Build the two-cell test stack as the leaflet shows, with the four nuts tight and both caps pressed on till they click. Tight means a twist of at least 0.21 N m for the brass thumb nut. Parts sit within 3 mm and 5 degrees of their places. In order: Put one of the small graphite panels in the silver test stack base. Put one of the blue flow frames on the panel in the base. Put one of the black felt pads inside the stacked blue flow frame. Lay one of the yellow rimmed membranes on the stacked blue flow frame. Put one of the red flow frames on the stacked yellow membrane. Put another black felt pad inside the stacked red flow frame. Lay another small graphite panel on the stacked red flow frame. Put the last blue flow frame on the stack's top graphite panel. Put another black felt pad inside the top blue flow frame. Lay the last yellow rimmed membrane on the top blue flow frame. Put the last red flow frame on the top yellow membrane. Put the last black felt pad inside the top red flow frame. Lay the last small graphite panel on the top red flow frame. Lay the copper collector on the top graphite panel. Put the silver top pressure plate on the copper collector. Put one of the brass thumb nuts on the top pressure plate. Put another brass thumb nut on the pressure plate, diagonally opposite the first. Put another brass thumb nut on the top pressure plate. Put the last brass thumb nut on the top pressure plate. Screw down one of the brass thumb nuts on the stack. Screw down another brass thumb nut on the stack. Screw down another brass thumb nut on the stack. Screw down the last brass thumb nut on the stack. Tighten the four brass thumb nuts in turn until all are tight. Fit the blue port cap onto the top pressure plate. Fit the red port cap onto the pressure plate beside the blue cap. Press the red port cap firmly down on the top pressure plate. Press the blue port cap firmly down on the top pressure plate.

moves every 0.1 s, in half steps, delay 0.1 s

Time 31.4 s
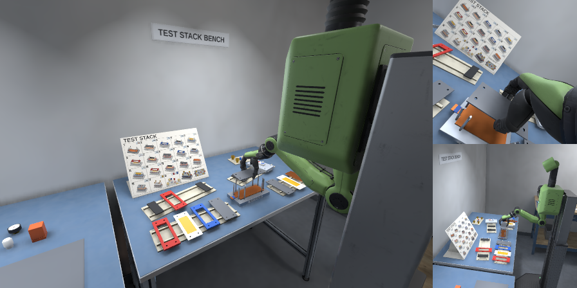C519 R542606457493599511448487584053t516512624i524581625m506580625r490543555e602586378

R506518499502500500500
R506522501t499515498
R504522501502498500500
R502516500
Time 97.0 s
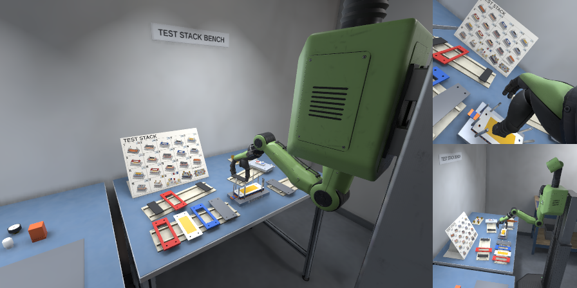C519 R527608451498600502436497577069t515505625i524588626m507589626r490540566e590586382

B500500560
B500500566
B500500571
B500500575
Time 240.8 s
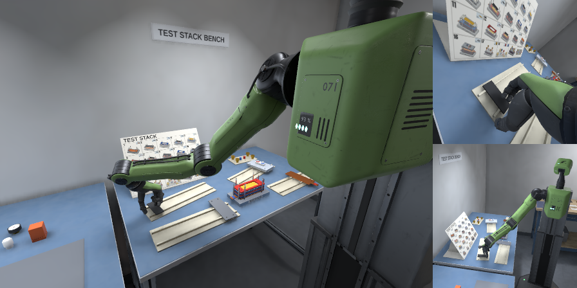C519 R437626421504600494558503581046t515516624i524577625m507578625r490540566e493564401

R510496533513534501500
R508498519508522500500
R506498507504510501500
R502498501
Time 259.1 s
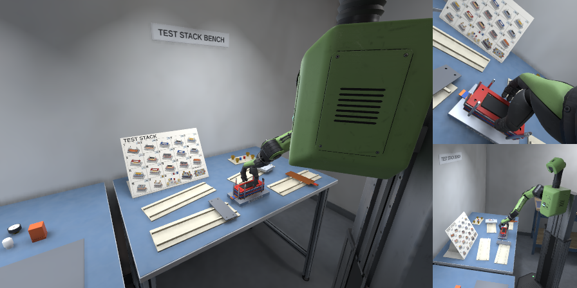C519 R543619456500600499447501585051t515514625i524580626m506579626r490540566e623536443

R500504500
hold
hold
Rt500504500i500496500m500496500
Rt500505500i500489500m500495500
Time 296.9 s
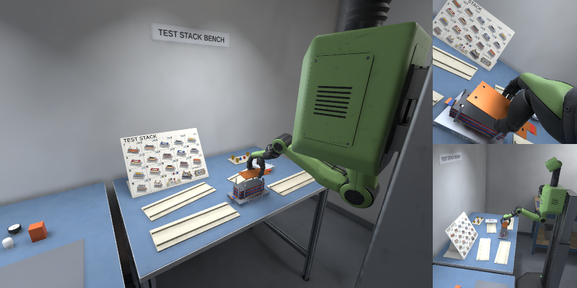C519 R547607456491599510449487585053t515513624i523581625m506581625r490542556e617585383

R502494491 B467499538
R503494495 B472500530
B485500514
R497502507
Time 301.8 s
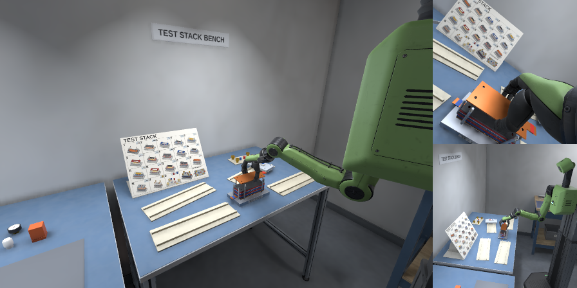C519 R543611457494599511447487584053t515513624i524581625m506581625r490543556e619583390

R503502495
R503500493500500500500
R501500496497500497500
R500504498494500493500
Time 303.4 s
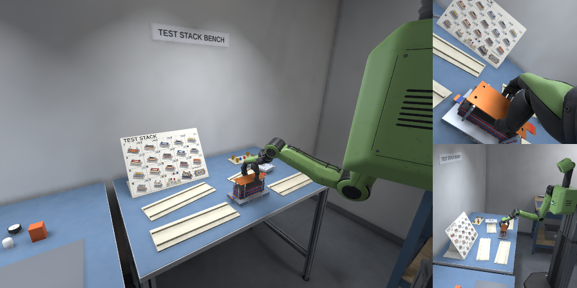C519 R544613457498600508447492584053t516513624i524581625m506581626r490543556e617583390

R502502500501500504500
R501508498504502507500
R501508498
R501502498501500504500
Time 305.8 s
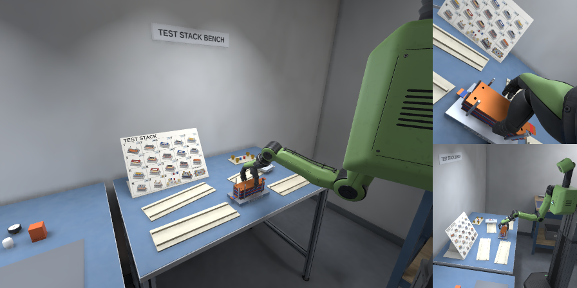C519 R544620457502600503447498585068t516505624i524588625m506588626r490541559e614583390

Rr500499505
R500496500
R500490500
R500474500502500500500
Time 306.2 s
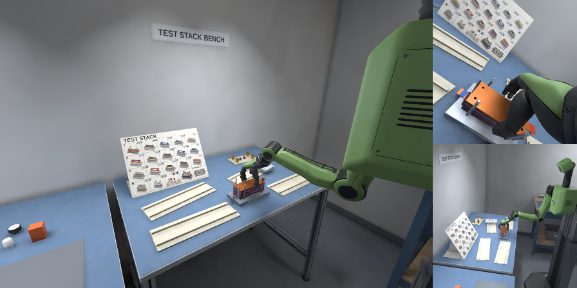C519 R544619457502600503447498585069t515505624i524589625m506589626r490540565e614583391

R500454500
R500448500501500498500
R500458500501500498500
R498474500
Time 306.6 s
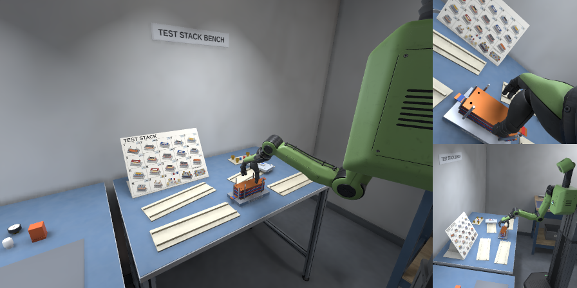C519 R544610457503600505447498585069t515505624i524589625m506589626r490540566e613582393

R500488500
hold
hold
hold
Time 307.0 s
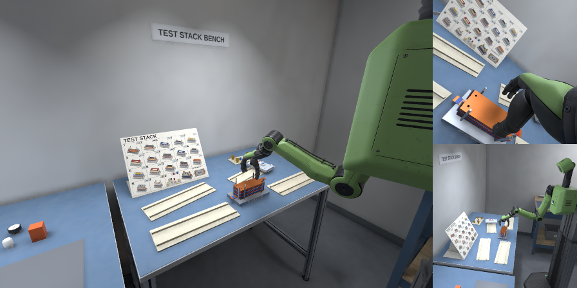C519 R544608457503600505447498585069t515505624i524589625m506589626r490540566e613582393

hold
hold
R500502500
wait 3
B500500501
B500500506
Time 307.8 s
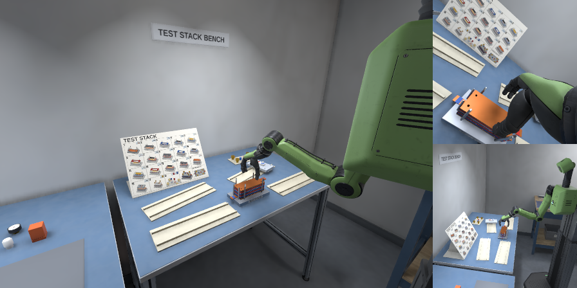C519 R544608457503600505447498585069t515505624i524589625m506589626r490540566e613582393

B500500513
R498500500 B500500520
B500500526
B500500532
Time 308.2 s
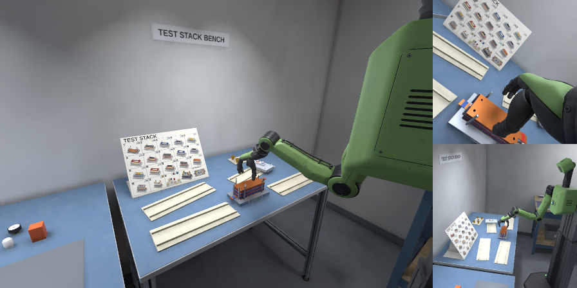C519 R537608454503600505443498582069t515505624i524589625m506589626r490540566e609582394

B500500538
B500500544
R498500499 B500500550
B500500555
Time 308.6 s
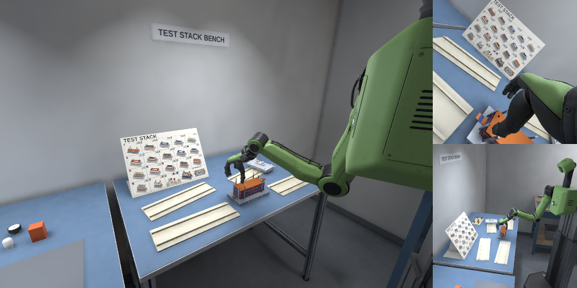C519 R520608445502600505432498574069t515505624i524589625m506589626r490540566e599582395

B500500560
B500500565
B500500568
B500500572
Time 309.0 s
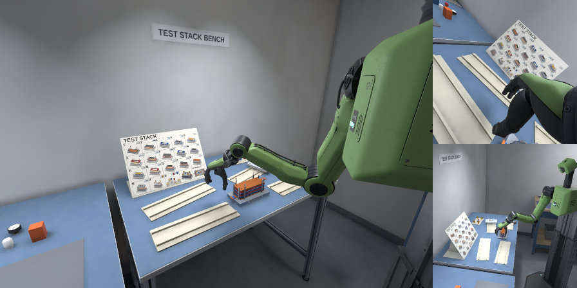C519 R498608429501600506420498559069t515505624i524589625m506589626r490540566e585582395

B499500576
B499500579
R500498498 B500500580
B500500582
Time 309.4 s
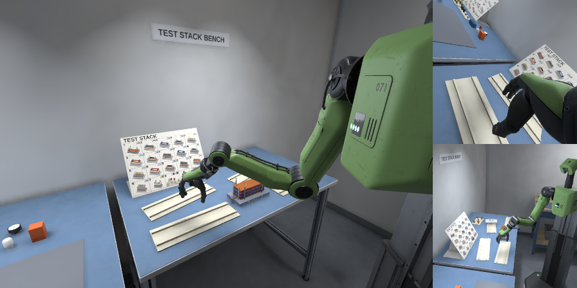C519 R476608403500600506408498539069t515505624i524589625m506589626r490540566e569582390

B500500584
B500500586
B500500585
B500500585
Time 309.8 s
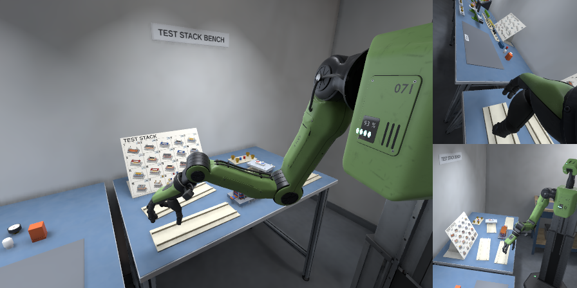C519 R459608370499600506401498514069t515505624i524589625m506589626r490540566e552582381

B500500585
B500500584
B500500581
B500500579
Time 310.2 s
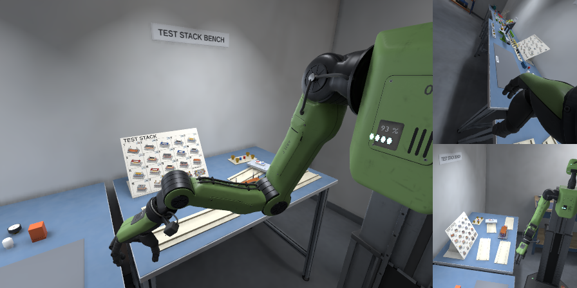C519 R452608334497600505401498489069t515505624i524589625m506589626r490540566e539582369

B499500576
B499500573
B500500569
B500500565
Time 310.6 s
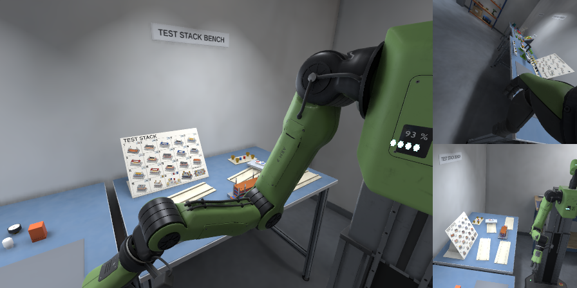C519 R453608302496600504405498467069t515505624i524589625m506589626r490540566e530582355

B500500560
B500500555
B500500550
R500500502 B500500545
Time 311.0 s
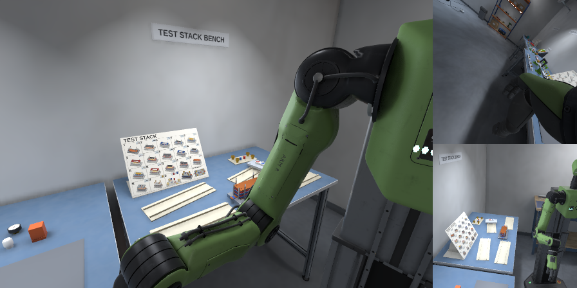C519 R458608278495600504412498452069t515505624i524589625m506589626r490540566e526582344

B500500539
B500500532
B500500526
B500500520
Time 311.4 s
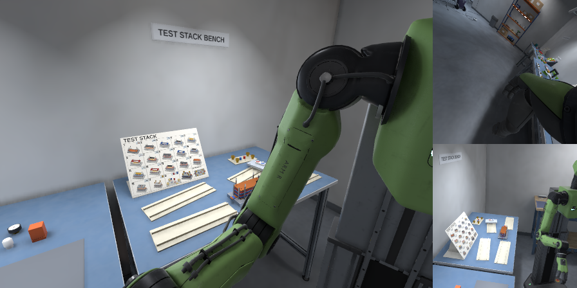C519 R464608265495600503418498443069t515505624i524589625m506589626r490540566e524582337

B500500513
R500500502 B500500507
B497500502
B490500500
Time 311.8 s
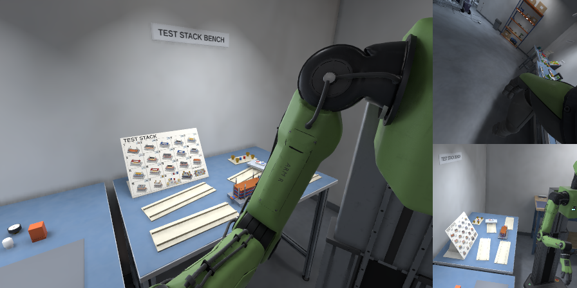C519 R465608261495600503419498441069t515505624i524589625m506589626r490540566e524582335

B481500499
B472500500
B463500501
B455500501
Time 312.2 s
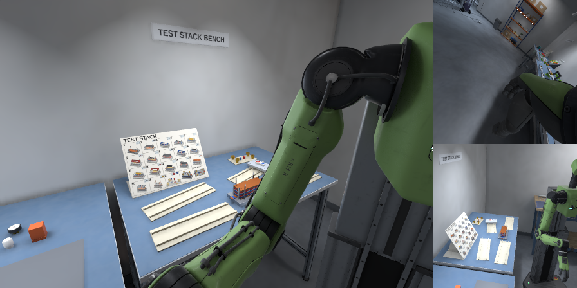C519 R472608271495600503419498441069t515505624i524589625m506589626r490540566e531582344

B448500501
B442500501
B437500501
B434500501
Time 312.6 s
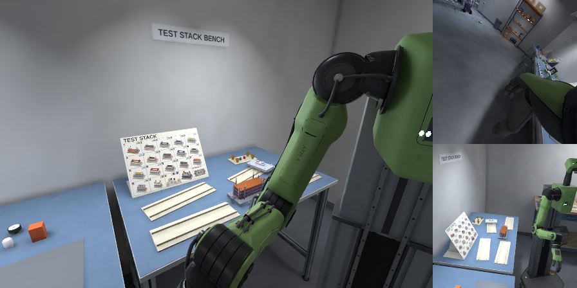C519 R487608290495600503419498441069t515505624i524589625m506589626r490540566e546582364

B432500501
B431500501
B431500500
B433500500
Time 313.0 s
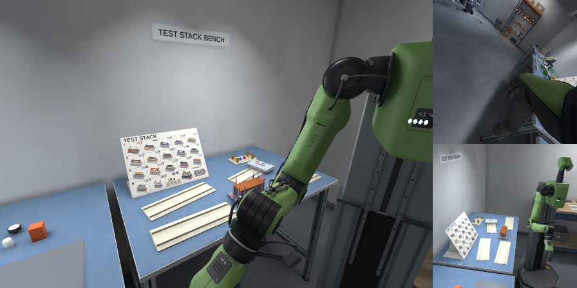C519 R505608314495600503419498441069t515505624i524589625m506589626r490540566e563582388

B436500500
B441500501
B447500501
B454500500
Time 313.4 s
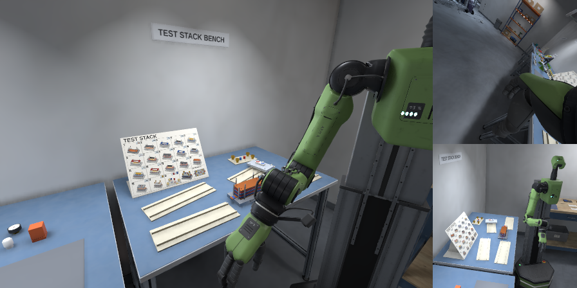C519 R521608335495600503419497441069t515505624i524589625m506589626r490540566e579582408

B461500500
B470500500
B479500500
B488500500
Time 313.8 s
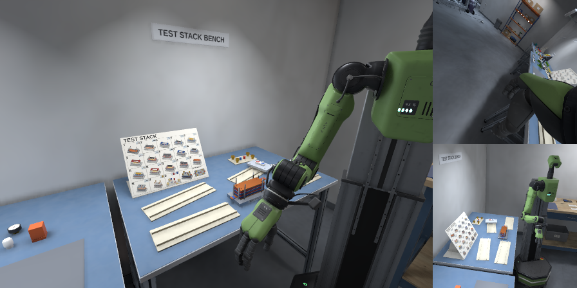C519 R529608346495600503420497441069t515505624i524589625m506589626r490540566e587582419

hold
R497502497
hold
hold
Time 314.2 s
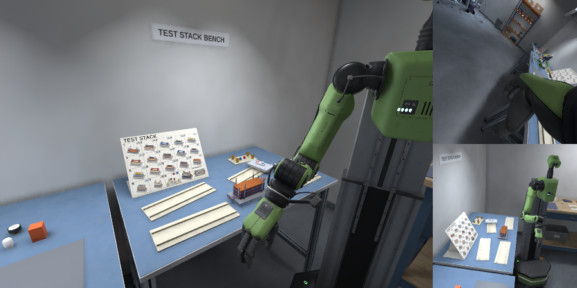C519 R529608346495600503420498441069t515505624i524589625m506589626r490540566e588582420

hold
hold
hold
hold
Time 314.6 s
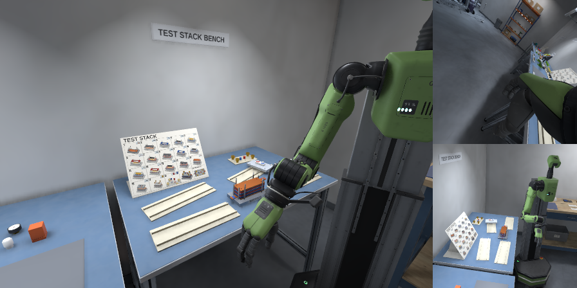C519 R529608347495600503419498441069t515505624i524589625m506589626r490540566e588582420

B500500498
B500500489
B500500476
R500500502 B500500462
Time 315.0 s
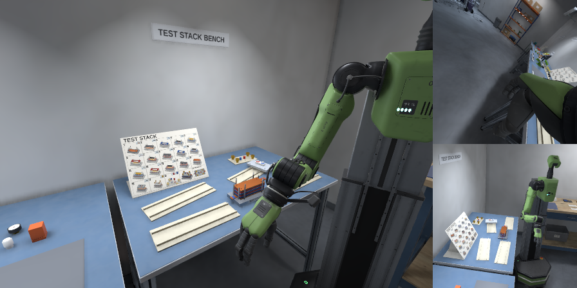C519 R527608351495600503418498443069t515505624i524589625m506589626r490540566e588582423

R499500502 B500500451
B500500441
R500500502 B500500433
B500500428
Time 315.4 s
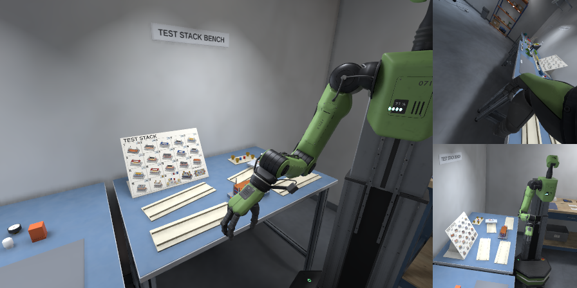C519 R519608374495600504409498458069t515505624i524589625m506589626r490540566e591582435

R500500502500500500500 B500500425
B500500425
B500500426
B500500431
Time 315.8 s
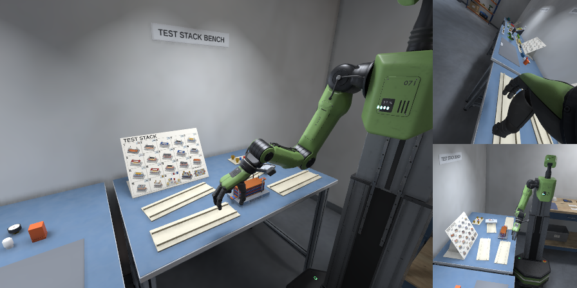C519 R515608407496600505402498480069t515505624i524589625m506589626r490540566e599582449

B500500437
B500500446
B500500456
R500498498 B500500468
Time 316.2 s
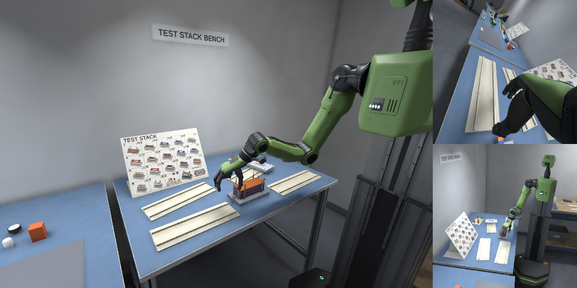C519 R517608431497600506400497497069t515505624i524589625m506589626r490540566e607582459

B500500482
hold
R500500498
hold
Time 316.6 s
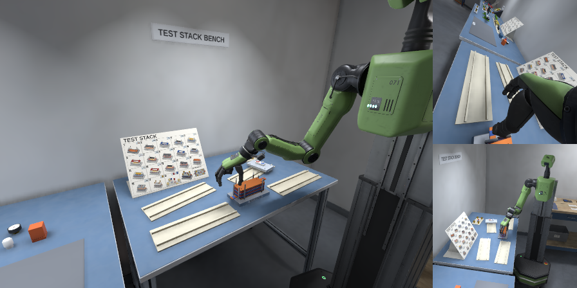C519 R518608435498600506400498500069t515505624i524589625m506589626r490540566e608582460

hold
R500500500
hold
hold
R500498516501500506500t500507500i499493500m500493500
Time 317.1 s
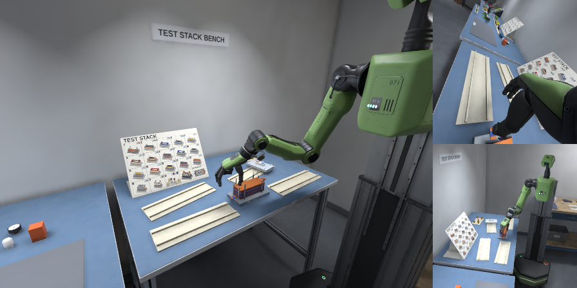C519 R518608435498600506400498500069t515505624i524589625m506589626r490540566e608582460

R499494539503502514500t500512500i499488500m500488500
R502492569507502521500t500512500i500488500m500488499
R505490591511498528500t500503500i500499500m500499499
R511494600513494528500t500508499i500497500m500496499r500501499
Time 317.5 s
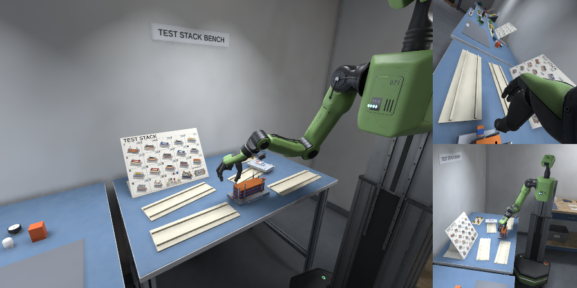C519 R517606449483598511401483499046t515516624i524577625m506577625r490540566e615579476

R518502601512488524500t500498500i500499500m501500500r500500501
R526520594508484517500t500505499i500494499m500495499r500500499
R534534591505478511500t500500501i500498500m500498500r500500501
R541542587503474503500t500507500i500497500m500497500r500500499
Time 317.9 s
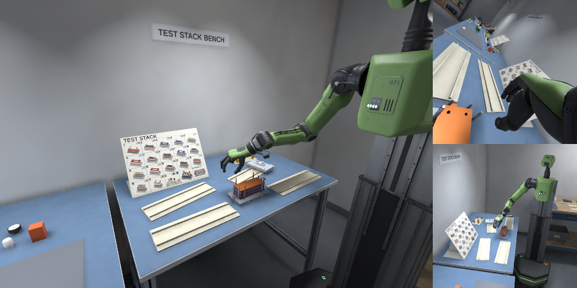C519 R522610470468594514406470486041t515519624i524574625m506575624r490540565e625562503

R545544584501470498500t500499501i500501501m500501501r500500501
R548540581499466494500t500499500i500501500m500501501
R550536583497462488500t500497500i500501500
R554528582496462484500
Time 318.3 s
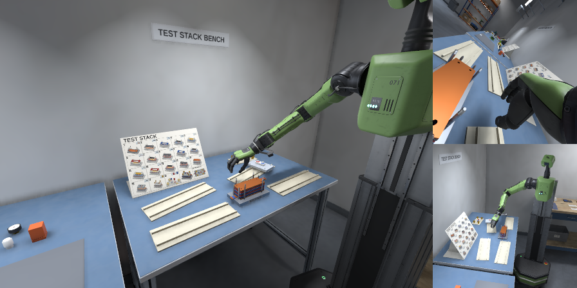C519 R533619488470595506411474463041t515519625i524575625m506576626r490540566e625540520

R556520581496464482500
R558512581494464483500
R562504580493466481500
R565496577495468481500
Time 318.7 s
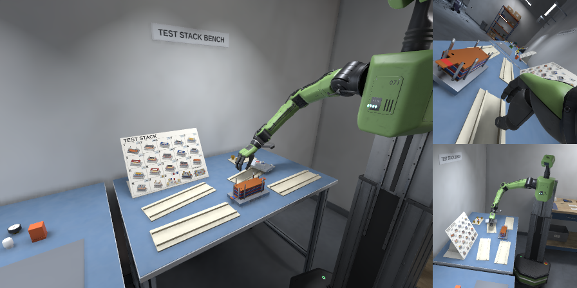C519 R546622505482598495421483441042t515519625i524575625m506576626r490540566e619524525

R569490576495472481500
R571488574495476481500
R574486569496480482500
R575488565498484484500
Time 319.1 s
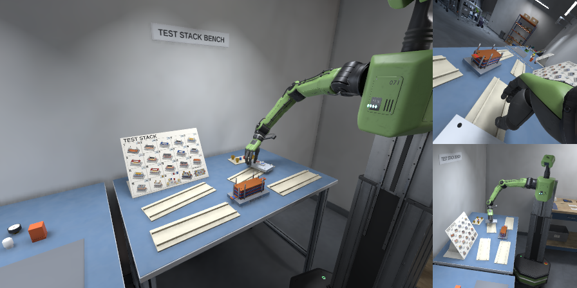C519 R562620522497599490431491428042t515519625i524575625m506576626r490540566e616517526

R571488557499488488500
R555492540498492490500
R539496526499496494500
R519498512
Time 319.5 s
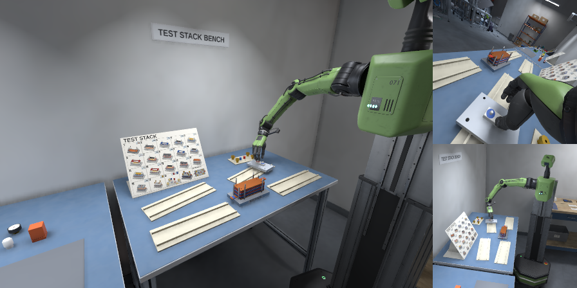C519 R574618531504599489436494424042t515519625i524575625m506576626r490540566e617516527

hold
hold
R500504498502502500500
R498508500504504499500
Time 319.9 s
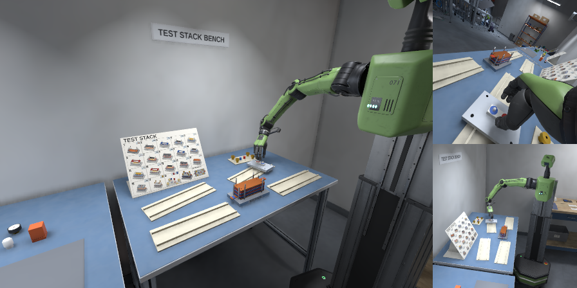C519 R575618532505599489435495424042t515519625i524575625m506576626r490540566e617516527

R498512500504506501500
R498516499504508501500
R498516499506510501500
R496516501507508503500
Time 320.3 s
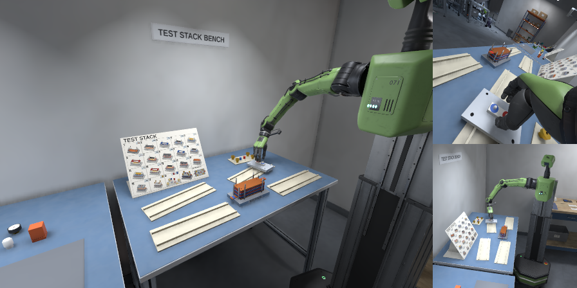C519 R575622532504600493431498428042t515519625i524575625m506576626r490540566e618517527

R498518499507506504500
R500520498509504504500
R500518500509504504500
R500516498509502504500
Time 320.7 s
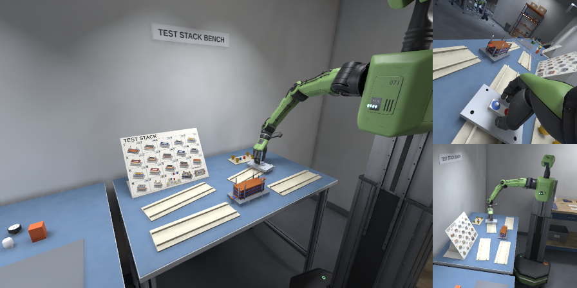C519 R574626532501600499428500430042t515519625i524575625m506576626r490540566e621518527

R500512498507500504500
R500506500
hold
hold
